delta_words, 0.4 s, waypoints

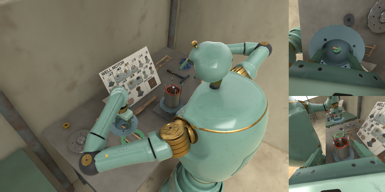R 253 695 899, -68 31 -66, -70 0 72, 100. L -117 780 581, 0 100 -1, -77 1 64, 69. Base. Camera 952, -1 70 71, 100 1 0

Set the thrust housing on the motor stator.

R right 2 tipaway 0 L right 50 up 43 away 57 tipaway 0 open 13 B500500500
